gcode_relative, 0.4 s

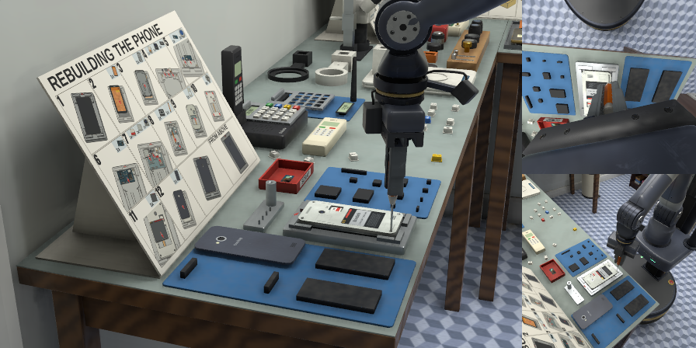R 428 59 94, 1 1 -100, -36 93 0, 13. Base. Camera 253 1055 537, 32 -86 -39, -94 -34 -2

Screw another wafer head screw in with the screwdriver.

G91 G1 X0.4 Y0.0 Z6.3 A0.1 B0.0 C11.5 S0.3
